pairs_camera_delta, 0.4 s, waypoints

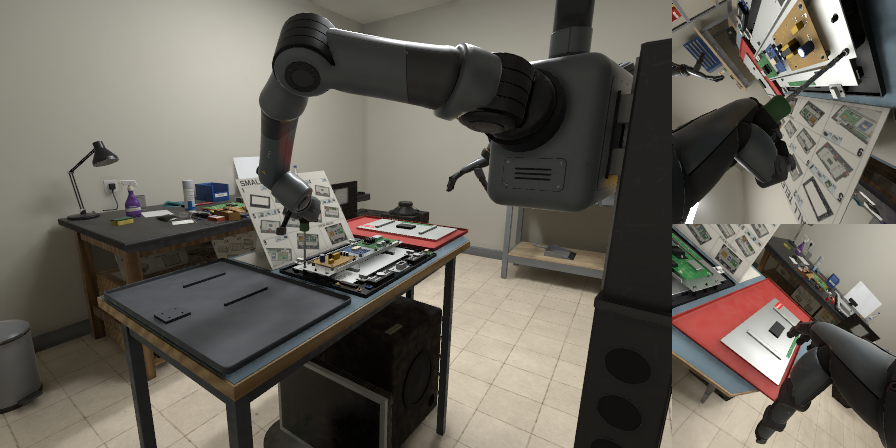R 506 -123 1380, 1 98 22, -83 -11 54, 96, tips 17 -26 116, 31 121 114, 6 122 115, -20 122 111. L -121 -28 1045, -55 4 83, -82 -19 -54, 0, tips 23 -35 94, 25 -44 67, 6 -40 66, -13 -38 60. Base. Camera 370, -1 -98 -22

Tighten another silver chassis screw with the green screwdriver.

R: position x=-1 y=+0 z=+0 thumb thumb_x=+0 thumb_y=-3 thumb_z=-2 index index_x=+0 index_y=+0 index_z=+1 middle middle_x=+0 middle_y=+0 middle_z=+0 ring ring_x=+0 ring_y=+0 ring_z=+0 | L: position x=+30 y=+1 z=+8 rotation rx=+0.2 ry=+25.8 rz=+5.7 thumb thumb_x=+0 thumb_y=-1 thumb_z=+0 index index_x=+0 index_y=-1 index_z=-4 middle middle_x=+0 middle_y=-2 middle_z=-5 ring ring_x=+0 ring_y=-1 ring_z=+0 | base forward=+0 left=+0 turn_left=+0.0
